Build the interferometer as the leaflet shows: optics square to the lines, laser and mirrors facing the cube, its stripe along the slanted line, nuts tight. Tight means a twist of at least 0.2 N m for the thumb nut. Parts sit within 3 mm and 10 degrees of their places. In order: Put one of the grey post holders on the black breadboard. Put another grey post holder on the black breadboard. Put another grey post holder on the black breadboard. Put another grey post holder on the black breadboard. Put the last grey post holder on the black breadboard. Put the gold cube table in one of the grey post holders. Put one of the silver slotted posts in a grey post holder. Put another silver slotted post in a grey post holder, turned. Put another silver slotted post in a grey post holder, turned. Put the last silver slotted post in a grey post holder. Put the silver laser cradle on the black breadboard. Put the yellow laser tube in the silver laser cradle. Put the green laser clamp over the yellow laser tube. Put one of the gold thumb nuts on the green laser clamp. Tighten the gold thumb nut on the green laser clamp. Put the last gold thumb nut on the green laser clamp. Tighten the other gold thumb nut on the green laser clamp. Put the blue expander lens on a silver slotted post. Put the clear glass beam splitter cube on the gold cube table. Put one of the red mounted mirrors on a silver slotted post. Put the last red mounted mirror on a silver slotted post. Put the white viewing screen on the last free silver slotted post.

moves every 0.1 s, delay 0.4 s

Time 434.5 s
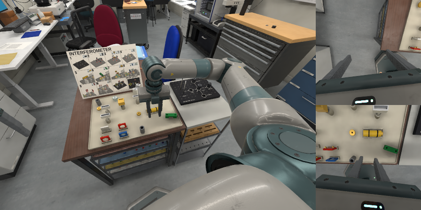C548 R493627343500600500599500516040e577574363 L364604296500600500587500550128e339557218

R494523495
R499520498
R501512499
hold
hold
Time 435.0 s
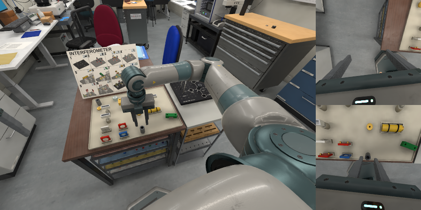C548 R479632333501600500598499518040e557575367 L364604296500600500587500550128e340557218

hold
hold
hold
R501500500
R502500500
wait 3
R500502499
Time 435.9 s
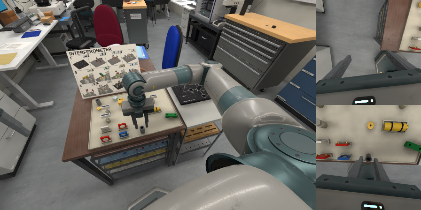C548 R479636333500600500598500518040e557578366 L364604296500600500587500550128e339557218

R500506499
R500510499
R501513500
R501514500
R501513500
R501511500
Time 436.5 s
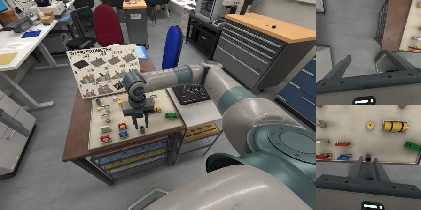C548 R479637333500600500598500518040e557580366 L364604296500600500587500550128e339557218

R501508500
hold
hold
hold
R501499499500500500460
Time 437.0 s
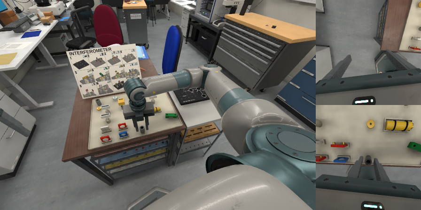C548 R479643333500600500598500518040e558582365 L364604296500600500587500550128e339557218

hold
hold
hold
hold
hold
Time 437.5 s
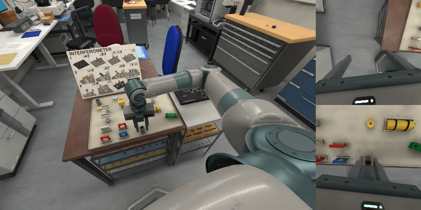C548 R479644333500600500598500518024e558583364 L364604296500600500587500550128e339557218

R500492500
R500483500
R501471500
R504463500
R510463505
R519468510
R530478519
R539488525
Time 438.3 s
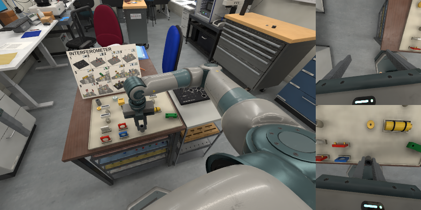C548 R479638334500600500598500518024e557579366 L364604296500600500587500550128e339557218

R545495529
R548498530
R549499531
R549500531
R548500532
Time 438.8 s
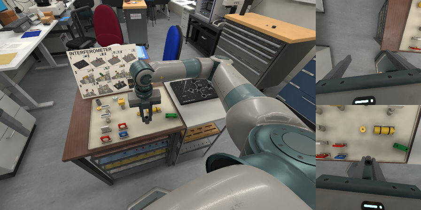C548 R488627339500600500598500518024e568573366 L364604296500600500587500550128e340557218

R548500532e550488479
R548499532e547487478
R549499531e543487477
R549499531
R548499530
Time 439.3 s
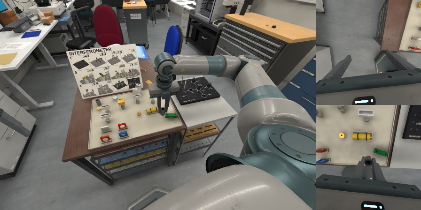C548 R510627354500600499598500518024e597568357 L364604296500600500587500550128e339557218

R548499531
R549499531
R549498531
R548498531
R548498530
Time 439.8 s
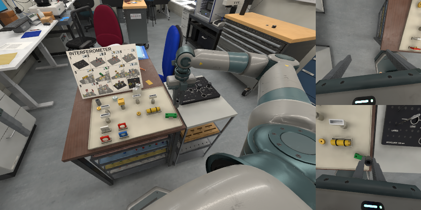C548 R528627366500600499598500518024e612564348 L364603296500600500587500550128e339557218

R548499531
R545499531
R541499533
R530499536
R517500539
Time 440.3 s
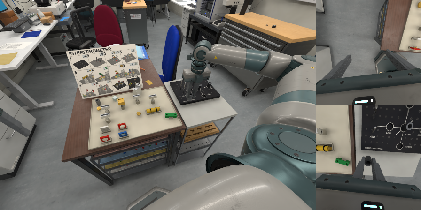C548 R551627381500600499598500518024e625559337 L364603296500600500587500550128e339557218

R501501544e477506522
R489502547e468507529
R483505545
R482509539
R487516526
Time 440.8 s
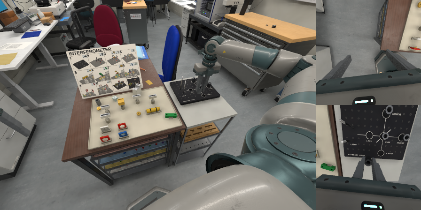C548 R564627395500600499598500518024e626559336 L364603296500600500587500550128e339557218

R492522514
R496523505
R498519501
R499511500
hold
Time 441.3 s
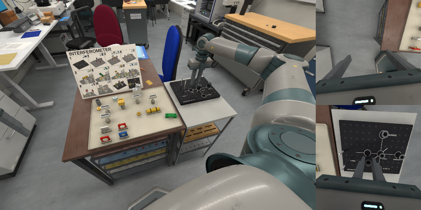C548 R559632413500600499598500518024e612564347 L364604296500600500587500550128e339557218

hold
hold
hold
hold
hold
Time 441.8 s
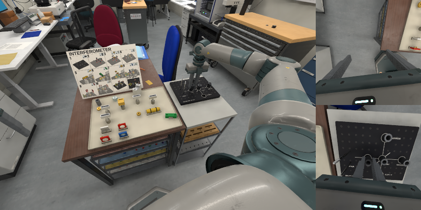C548 R559639414500600500598500518024e611566348 L364604296500600500587500550128e339557218

R499498498
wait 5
R499500500
hold
R499501500
R499502499
R499502499
R500502499
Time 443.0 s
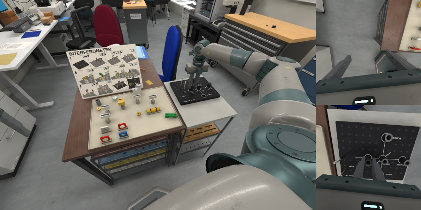C548 R558639414500600500598500518024e612566348 L364604296500600500587500550128e339557218

R500502499
R500503499
R500503499
R500502499
R500502499
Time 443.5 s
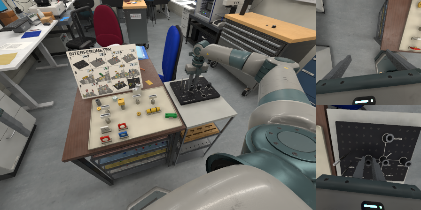C548 R558640414500600500598500518024e611566348 L364604296500600500587500550128e339557218

R500502499
hold
R500501499
hold
hold
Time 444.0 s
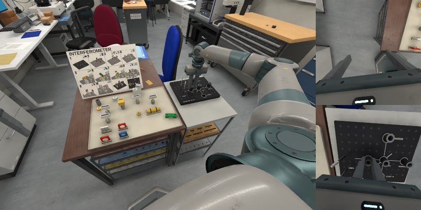C548 R558642414500600500598500518024e611567348 L364604296500600500587500550128e339557218

R500501499500500500516
hold
hold
hold
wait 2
R500491499
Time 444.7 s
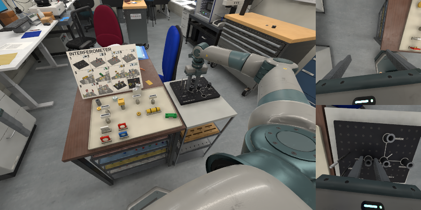C548 R558643415500600500598500518040e611567348 L364604296500600500587500550128e339557218

R500482499
R500468499
R500458499
R500450499
R499446499
R497445498500500500500
